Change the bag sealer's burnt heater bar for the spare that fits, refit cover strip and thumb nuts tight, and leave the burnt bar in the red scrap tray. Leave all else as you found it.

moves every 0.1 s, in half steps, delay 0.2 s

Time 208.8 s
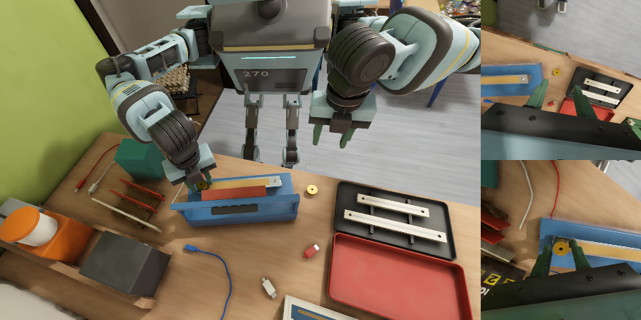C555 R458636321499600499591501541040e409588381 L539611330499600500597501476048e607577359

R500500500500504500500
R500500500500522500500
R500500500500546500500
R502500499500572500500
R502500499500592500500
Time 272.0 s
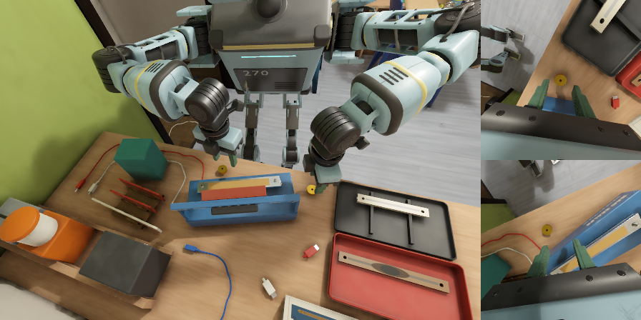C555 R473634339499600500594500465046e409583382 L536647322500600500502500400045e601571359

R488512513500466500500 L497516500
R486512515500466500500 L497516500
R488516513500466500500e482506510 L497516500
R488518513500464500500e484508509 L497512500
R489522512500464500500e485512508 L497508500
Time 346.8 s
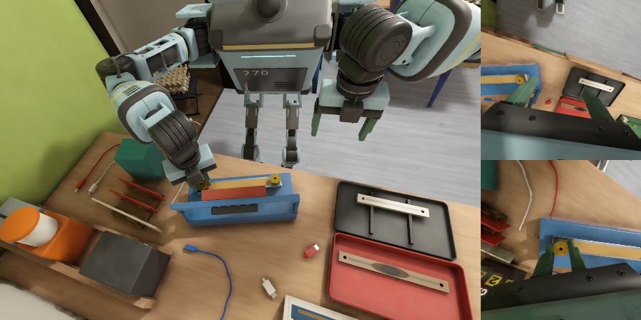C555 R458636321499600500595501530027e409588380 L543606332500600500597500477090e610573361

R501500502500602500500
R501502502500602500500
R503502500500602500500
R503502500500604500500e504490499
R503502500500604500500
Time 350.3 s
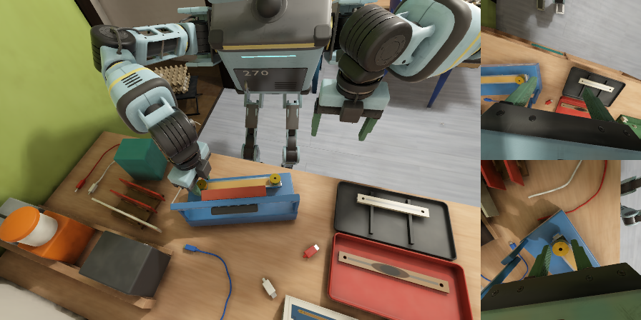C555 R458637321500600499536501593040e413571383 L543606332500600500597500477090e610573361

R499500498500456500500
R499500498500430500500
R500500500500408500500
R500500500500398500500
R500500500500398500500
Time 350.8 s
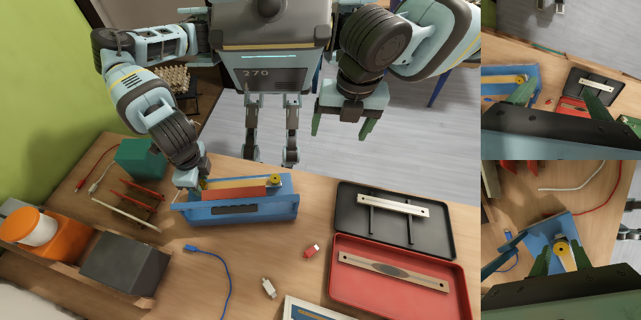C555 R458637321500600500494500600040e412574383 L543606332500600500597500477090e610573361

R500502500500398500500e494512500
R500500500500396500500
R500500500500396500500
R500500500500398500500
R499500498499398498500e496510498
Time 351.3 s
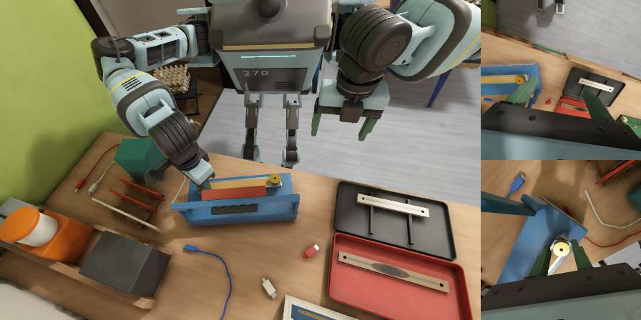C555 R458637321501600500409501542040e411578382 L543606332500600500597500477090e610573361

R500500500500398500500
R500500500500398500500
R502500499500396500500
R500500500500396500500e497508500
R500500500500398500500
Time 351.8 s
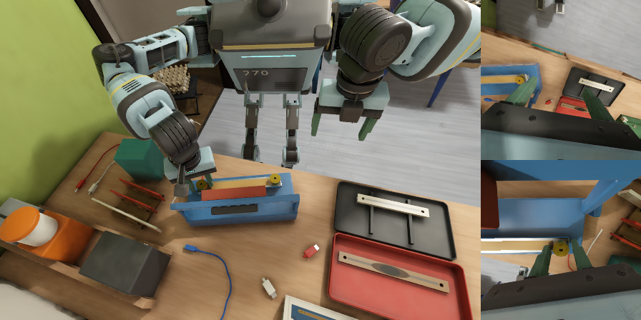C555 R458637321501600501410501457040e410582381 L543606332500600500597500477090e610573361

R500500500500398500500
R500500500500398500500
R500500500500398500500e499508498
R500500500500396500500
R500500500500396500500
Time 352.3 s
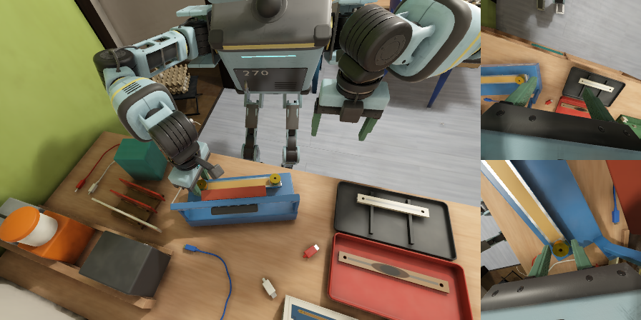C555 R458637321500600501486501401040e410584381 L543606332500600500597500477090e610573361

R500500500500398500500e500506497
R501500502500398500500
R501500502500398500500
R500502500500396500500
R500500500500396500500e502500499
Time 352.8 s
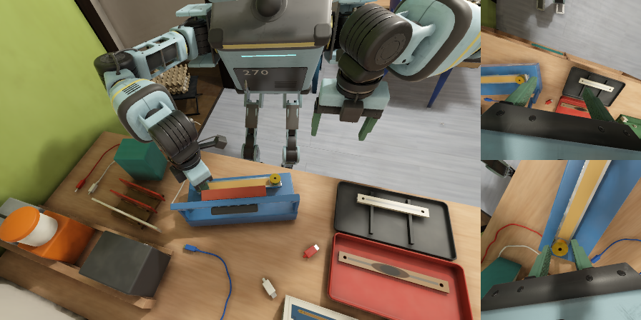C555 R458637321499600500581501441040e409587381 L543606332500600500597500477090e610573361

R500500500501398502500
R500500500500402500500
R500500500500418500500
R498502501500442500500
R500500500500470500500
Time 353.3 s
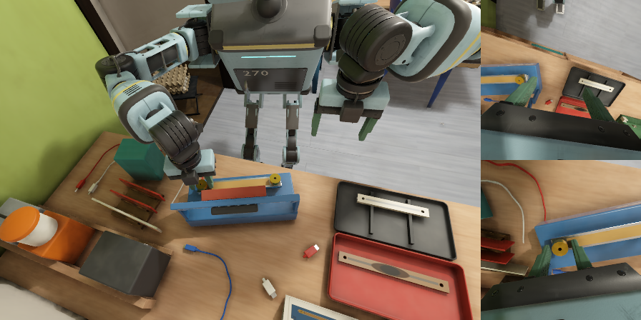C555 R458637321499600500596501528040e409588380 L543606332500600500597500477090e610573361

R500500500500490500500
hold
R500500500500500500480
hold
hold
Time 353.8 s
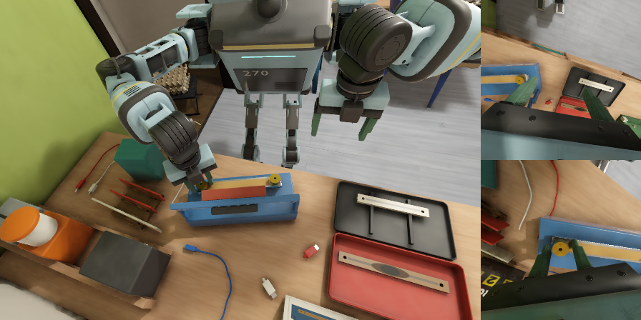C555 R458637321500600499591501541039e409589380 L543606332500600500597500477090e610573361

hold
R500500500500504500500
R500500500500522500500
R501500502500546500490
R501500502500572500500
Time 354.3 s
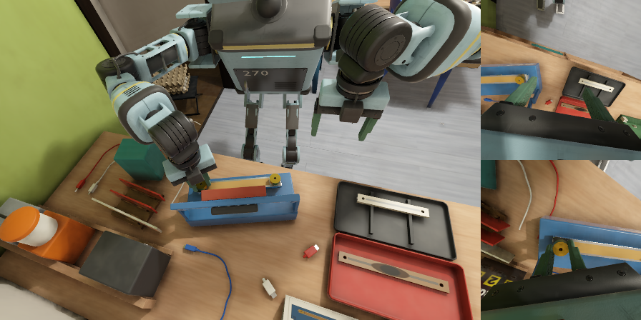C555 R458637321499600499594501535027e409589380 L543606332500600500597500477090e610573361

R501500502500592500500e503488500
R503500500500602500500
R503500500500604500500
R503500500500602500500
R503500500500602500500
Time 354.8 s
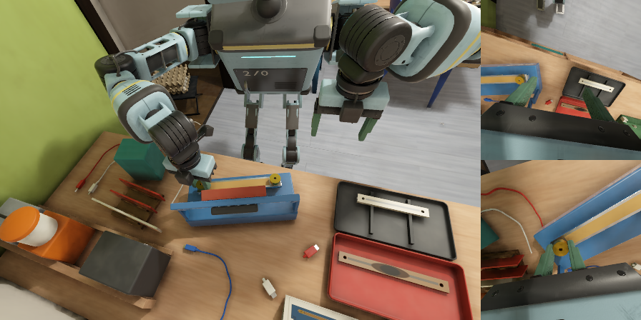C555 R458637321499600500588501452027e409587381 L543606332500600500597500477090e610574361

R503500500500602500500e504490499
R503500500500602500500
R504500499500602500500
R504500499500604500500e506486500
R504500499500604500500
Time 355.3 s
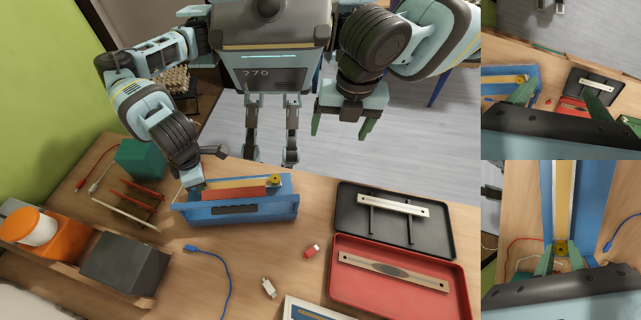C555 R458637321499600501510501400027e409585381 L543606332500600500597500477090e610573361

R504500499500602500500
R504500499499602498500
R504500499499602498500
R504500499500602500500e503488503
R504500499500604500500
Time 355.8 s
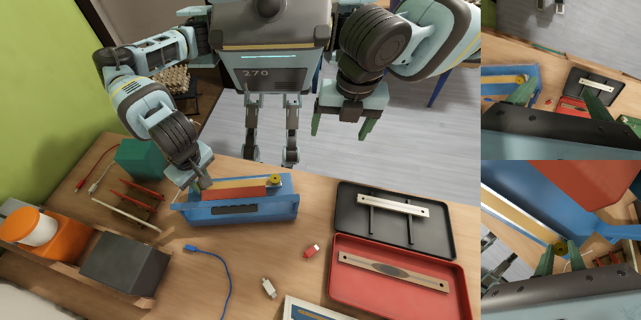C555 R457637321500600501417501445027e410582381 L543606332500600500597500477090e610573361

R504500499500604500500
R503500497500602500500e505482503
R503500497500602500500
R503500497500604500500
R502498499500602500500
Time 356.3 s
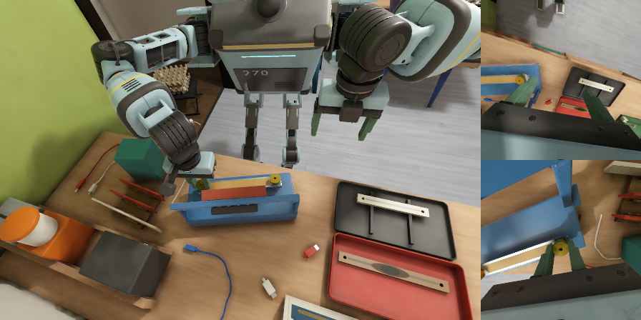C555 R458637321501600500404501529027e411578382 L543606332500600500597500477090e610573361

R502498499500602500500
R502498499500604500500
R502498499500604500500
R502500499500602500500e510480502
R502500499500598500500
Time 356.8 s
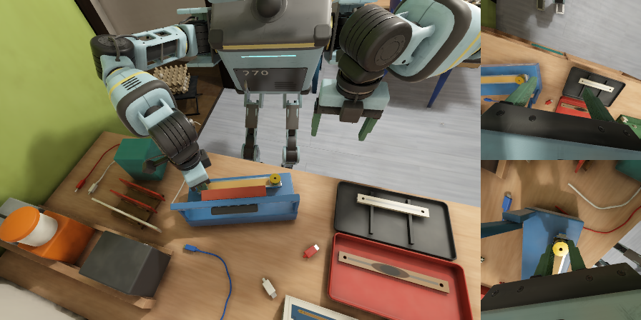C555 R458637321501600499481501598027e412576382 L543606332500600500597500477090e610573361

R500500497500582500500
R500498497500558500500
R502498499500532500500
hold
hold
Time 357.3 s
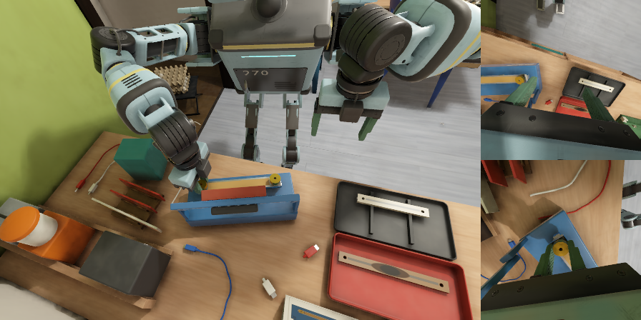C555 R458637321500600499536501593027e413572383 L543606332500600500597500477090e610573361

R502498499500498500514
R502498499500498500513
hold
hold
R497502500500496500500
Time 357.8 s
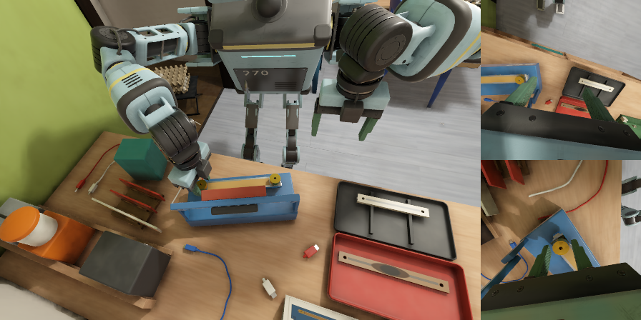C555 R458637321500600499536501593040e413572383 L543606332500600500597500477090e610573361

R498502501500478500500
R500500500500456500500
R500500500501428502500
R500500500500408500500
R500500500500400500500
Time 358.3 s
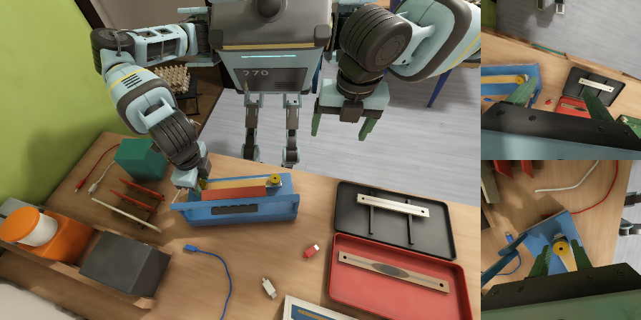C555 R458637321500600499503501600040e413574383 L543606332500600500597500477090e610573361

R498502501500398500500e496510498
R500500500500396500500
R500500500500396500500
R500500500500398500500
R500502500500398500500
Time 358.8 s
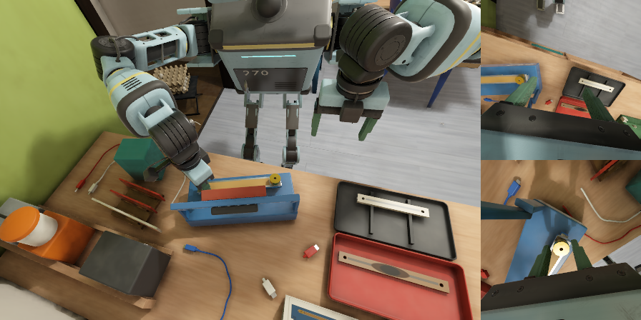C555 R458637321501600500419501559040e411578382 L543606332500600500597500477090e610573361

R500500500500398500500
R500500500500398500500e496508501
R500500500499396498500
R500500500500396500500
R500500500500398500500
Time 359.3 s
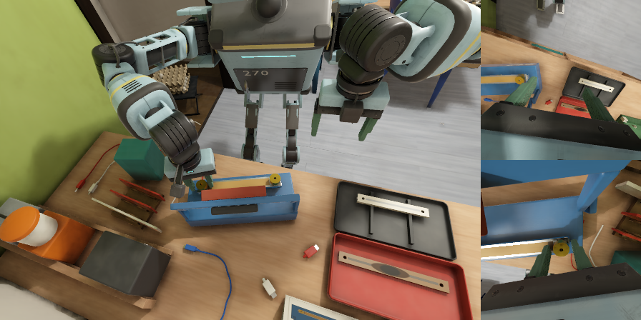C555 R458637321501600500406501466040e410581382 L543607332500600500597500477090e610573361

R502500499500398500500e500508497
R500500500500398500500
R501500502500396500500
R498502501500396500500
R500500500500398500500e498502501
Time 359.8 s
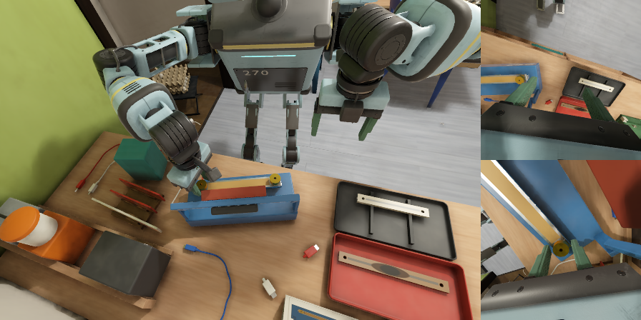C555 R458637321500600501476501403040e409584381 L543606332500600500597500477090e610573361

R500500500500398500500
R500498500500398500500
R500500500500398500500
R500502500500396500500
R500500500500396500500
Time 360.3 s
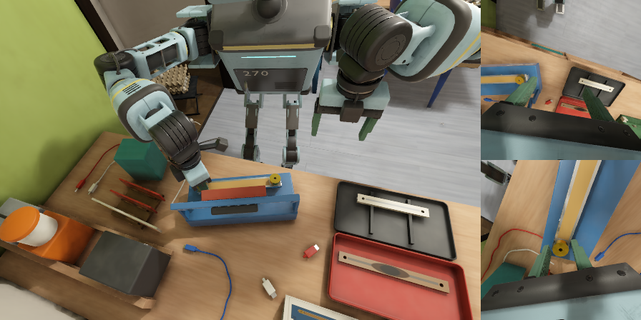C555 R458637321500600500567500426040e409586381 L543606332500600500597500477090e610574361

R500500500500398500500e500500500
R500500500501398502500
R502500499500400500500
R502502499500418500500
R500500500500442500500
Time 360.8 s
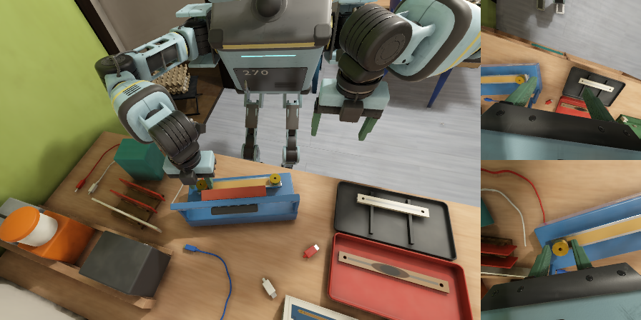C555 R458637321500600500598500522040e409588380 L543607332500600500597500477090e610573361

R500500500500470500500
hold
hold
R500500500500500500480
hold
hold
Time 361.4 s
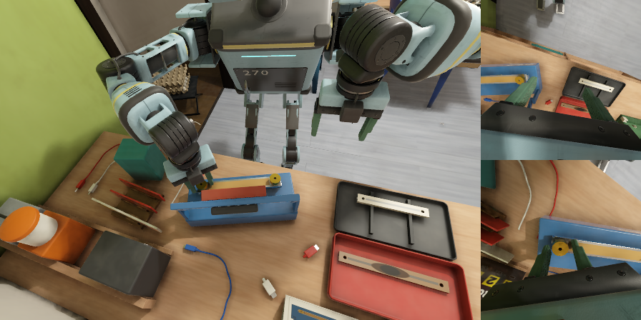C555 R458637321500600500591501541040e409589380 L543606332500600500597500477090e610573361

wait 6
R501500502500500500490
hold
hold
hold
hold
R501500502500514500500
R501500502500532500500
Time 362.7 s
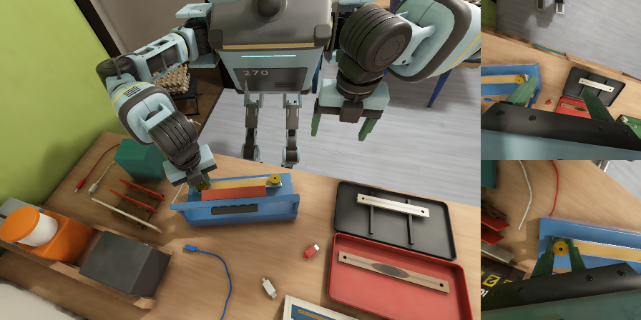C555 R458637321499600500592501539027e409589380 L543606332500600500597500477090e610573361

R501500502500550500500
R501500502500562500500
R501500502500568500500e500490503
R501500502500570500500
R501500502500570500500
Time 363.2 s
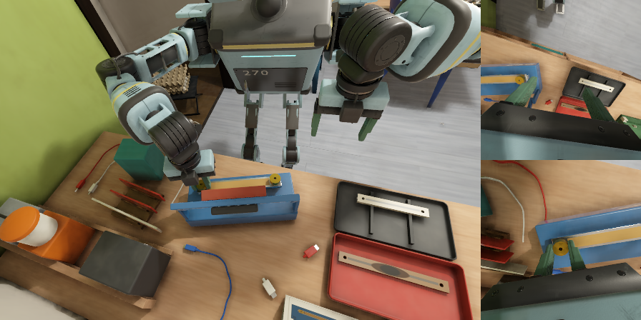C555 R458637321499600500600501494027e409588380 L543607332500600500597500477090e610573361

R501500502500568500500
R501500502500568500500
R501500502500570500500
R503500500500570500500
R504500502500568500500e503490500
